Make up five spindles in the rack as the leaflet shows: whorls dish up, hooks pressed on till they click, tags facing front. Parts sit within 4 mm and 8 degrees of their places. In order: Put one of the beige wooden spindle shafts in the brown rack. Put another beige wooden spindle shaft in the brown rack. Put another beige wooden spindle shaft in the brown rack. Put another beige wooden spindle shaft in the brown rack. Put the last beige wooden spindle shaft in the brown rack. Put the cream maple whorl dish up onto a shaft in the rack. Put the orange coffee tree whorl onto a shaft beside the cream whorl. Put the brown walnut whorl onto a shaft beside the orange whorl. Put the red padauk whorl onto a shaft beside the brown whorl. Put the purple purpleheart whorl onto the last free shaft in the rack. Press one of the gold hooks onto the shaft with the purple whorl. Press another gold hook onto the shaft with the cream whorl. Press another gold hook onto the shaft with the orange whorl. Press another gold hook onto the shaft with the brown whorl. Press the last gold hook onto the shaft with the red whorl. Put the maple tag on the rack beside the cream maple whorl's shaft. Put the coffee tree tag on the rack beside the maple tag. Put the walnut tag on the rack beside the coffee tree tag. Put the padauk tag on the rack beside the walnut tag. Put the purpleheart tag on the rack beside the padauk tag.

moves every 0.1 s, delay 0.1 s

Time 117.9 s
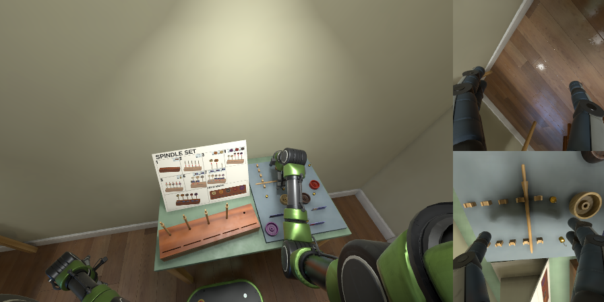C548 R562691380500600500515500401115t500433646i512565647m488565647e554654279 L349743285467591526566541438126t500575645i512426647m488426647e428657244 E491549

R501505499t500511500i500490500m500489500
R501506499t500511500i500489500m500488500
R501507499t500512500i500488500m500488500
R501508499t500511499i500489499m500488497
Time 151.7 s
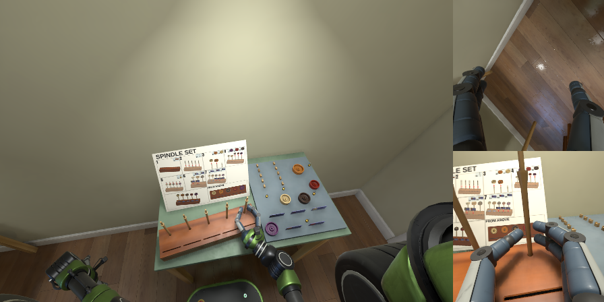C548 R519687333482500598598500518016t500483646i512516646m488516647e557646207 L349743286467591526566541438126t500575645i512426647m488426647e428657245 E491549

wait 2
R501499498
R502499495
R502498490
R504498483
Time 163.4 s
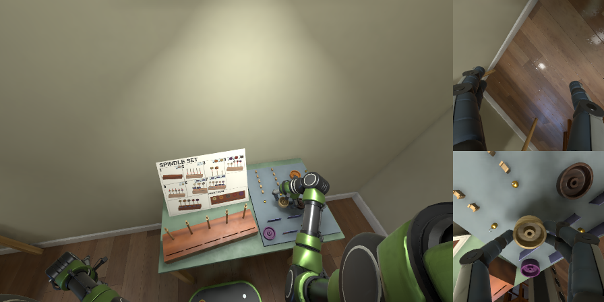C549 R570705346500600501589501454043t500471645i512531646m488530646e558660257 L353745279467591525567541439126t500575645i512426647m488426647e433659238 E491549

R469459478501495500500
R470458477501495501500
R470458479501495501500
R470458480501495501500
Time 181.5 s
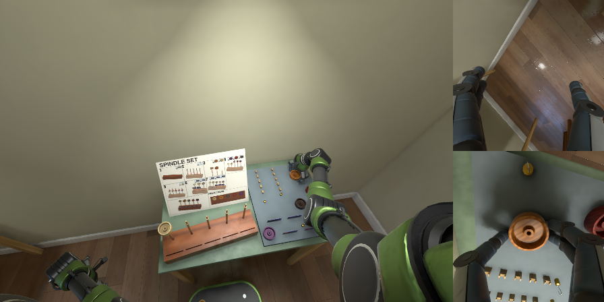C549 R602720395500600500547500412059t500461646i512537647m488537647e578639303 L353745278467591525567542439126t500575645i512426647m488426647e433659238 E491549

Rt500500499i500499500m500495500
Rt500502500i500499500m500499500
Rt500507499i500495499m500496499
Rt500512499i500492499m500494499
Rt500512498i500491499m500492499
Rt500512498i500490499m500491499
Ri500490498m500490498
hold
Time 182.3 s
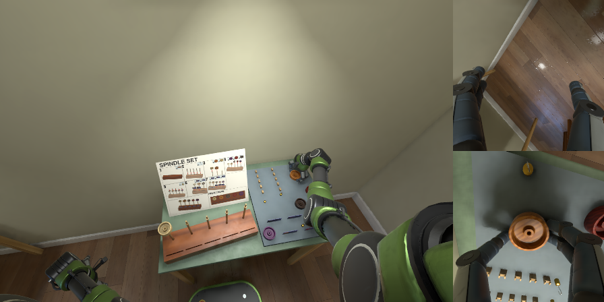C549 R602720395500600500547500412053t500464645i512535647m488534647e578639303 L353745278467591525567542439126t500575645i512426647m488426647e433659238 E491549

hold
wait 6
R500494499
R499487498
R498476497
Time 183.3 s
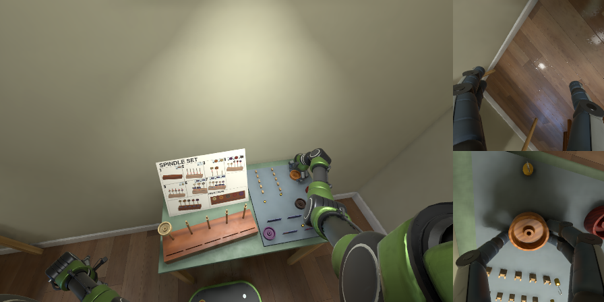C549 R602720395500600500547500412053t500464645i512535647m488534647e578639303 L353745278467591525567542439126t500575645i512426647m488426647e433659238 E491549

R494468494500499500500
R484466488500497500500
R472468481500496500500
R462472476500495500500
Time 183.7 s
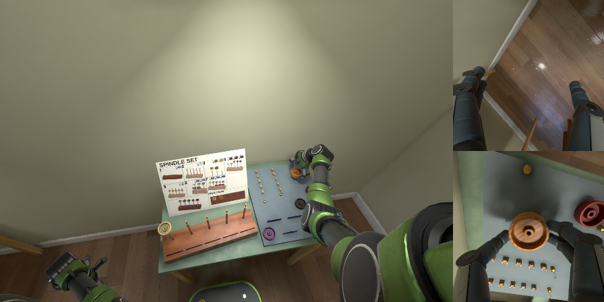C549 R600710394500600500548500412053t500464645i512535647m488534647e576643299 L353744278467591525567542439126t500575645i512426647m488426647e433659238 E491549

R458474473500494500500
R456474472500494500500
R456475471500493501500
R456474471500494501500
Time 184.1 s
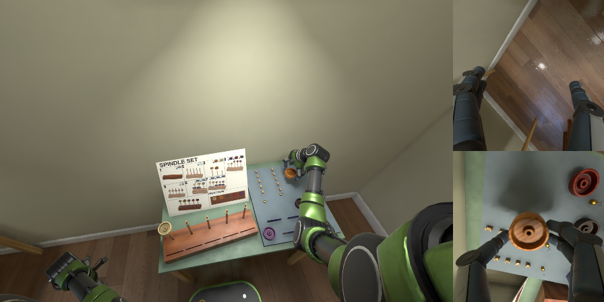C549 R587701385501600501554501416053t500464645i512535647m488534647e568650288 L353745278467591525567541439126t500575645i512426647m488426647e433659238 E491549

R457473471500493501500
R456473472500494500500
R456474472500493500500
R456475472500494500500
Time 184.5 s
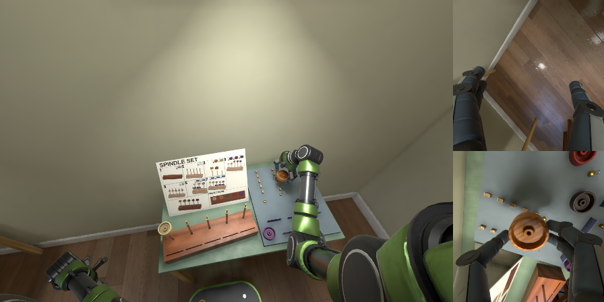C549 R572692376500600502560501420053t500464645i512535647m488534647e562655279 L353745279467591525567541439126t500575645i512426647m488426647e433659238 E491549

R456475471500494501500
R456476471500494501500
R456476472500493501500
R456476472499493500500
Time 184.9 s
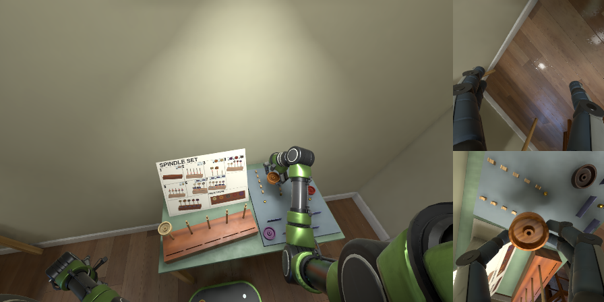C549 R557684366500600502566502425053t500464645i512535646m488534647e558657271 L353745279467591525567541439126t500575645i512426647m488426647e433659238 E491549

R456476471499493500500
R456477471500493500500
R457478470500492501500
R456479469499490501500
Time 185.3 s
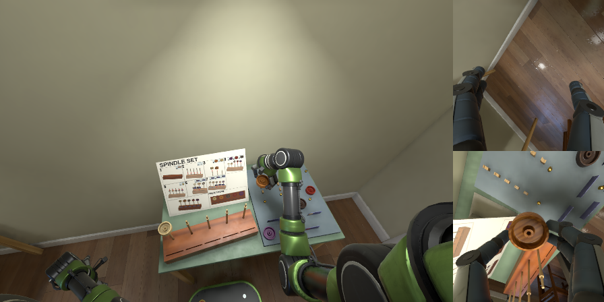C549 R541676357501600502572501430053t500464645i512535646m488534647e555658266 L353745279467591525567541439126t500575645i512426647m488426647e433659238 E491549

R455480468499489501500
R455483467499488500500
R455486467499488500500
R456487468498487500500
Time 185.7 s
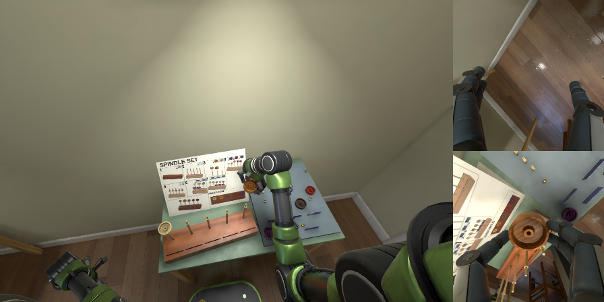C549 R526669346500600502580501440053t500464645i512535646m488534646e553659262 L353745279467591525567541439126t500575645i512426647m488426647e433659238 E491549

R455487468498487501500
R455487468498487501500
R454488467499487501500
R453492468499487501500
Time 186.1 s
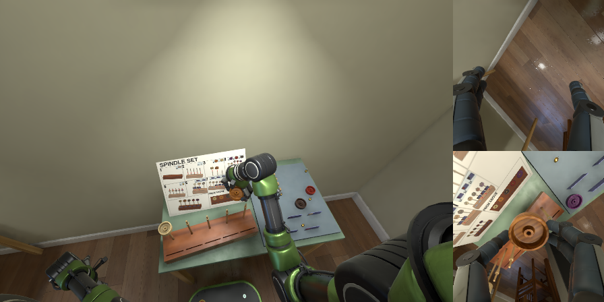C549 R510665336500600500588500453053t500464645i512535646m488534646e550659261 L353745279467591525567541439126t500575645i512426647m488426647e433659238 E491549

R452496468499488501500
R453501469499490500500
R453503469499491500500
R453506470500491501500
